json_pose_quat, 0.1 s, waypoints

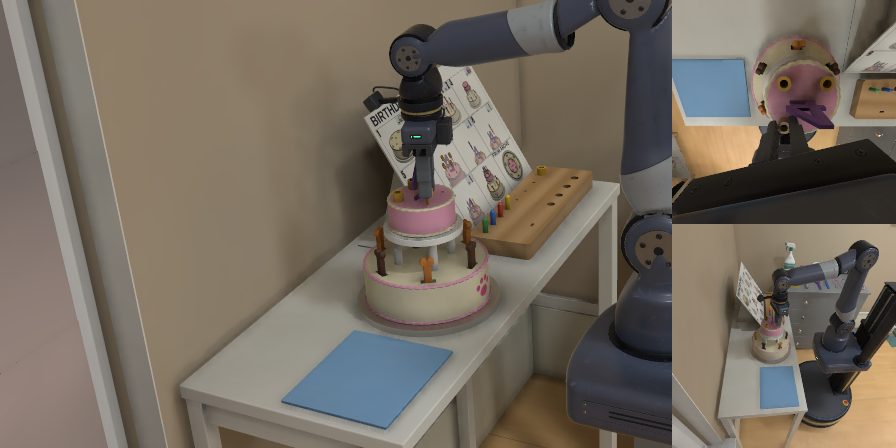R 429 41 1066, 1 0 -100, 29 -96 0, 16. Base. Camera -323 1450 1740, 50 -76 -41, -85 -51 -11
{"arm": {"position": [0.429, 0.041, 1.066], "rotation": [0.001, -0.989, -0.146, -0.003], "gripper": 0.016}, "base": [0.000, 0.000, 0.000]}

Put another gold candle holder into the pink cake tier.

{"arm": {"position": [0.429, 0.041, 1.060], "gripper": 0.014}, "base": [0.000, 0.000, -0.001]}
